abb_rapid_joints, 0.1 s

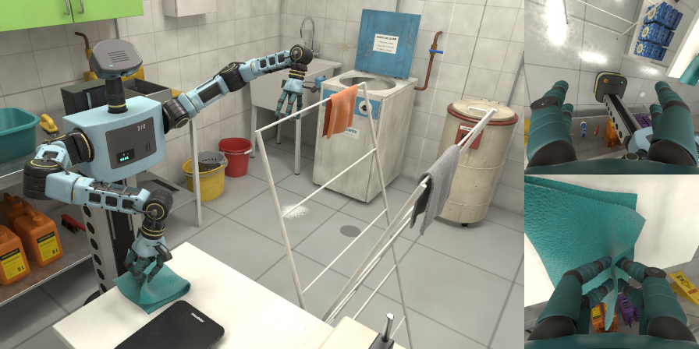R joints 106 40 -114 81 97 -94 133, 520 -288 908, -14 -25 -96, -8 -96 27, 0, tips 18 -6 131, 19 10 132, -19 12 130, -19 -1 129. L joints 143 57 -129 54 -52 112 -78, 468 450 1155, 3 -33 -94, 22 -92 33, 112, tips 19 66 131, 19 -66 131, -19 -66 131, -19 66 131. Torso joints 632. Camera 1311 -775 1701, -54 69 -48, 78 62 2
T_ROB_R: MoveAbsJ [105.6,39.9,-113.5,80.7,97.4,-94.3,133.4], vmax, fine, tool0;
T_ROB_R: g_MoveTo 0.1;
T_ROB_R: Set_thumb [18.0,-6.0,130.9];
T_ROB_R: Set_index [18.6,10.3,131.6];
T_ROB_R: Set_middle [-18.6,12.0,129.8];
T_ROB_R: Set_ring [-18.6,-1.0,129.4];
T_ROB_L: MoveAbsJ [142.9,56.6,-129.2,54.1,-51.7,111.5,-78.1], vmax, fine, tool0;
T_ROB_L: g_MoveTo 111.7;
T_ROB_L: Set_thumb [18.6,66.1,131.0];
T_ROB_L: Set_index [18.6,-66.1,131.0];
T_ROB_L: Set_middle [-18.6,-66.1,131.0];
T_ROB_L: Set_ring [-18.6,66.1,131.0];
Set_torso [632.4];

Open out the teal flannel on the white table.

T_ROB_R: MoveAbsJ [108.8,42.4,-114.5,89.9,91.6,-91.7,136.7], vmax, fine, tool0;
T_ROB_R: g_MoveTo 0.5;
T_ROB_R: Set_thumb [18.4,8.1,123.8];
T_ROB_R: Set_index [18.6,-11.4,121.0];
T_ROB_R: Set_middle [-18.6,-4.1,122.1];
T_ROB_R: Set_ring [-18.6,14.5,120.4];
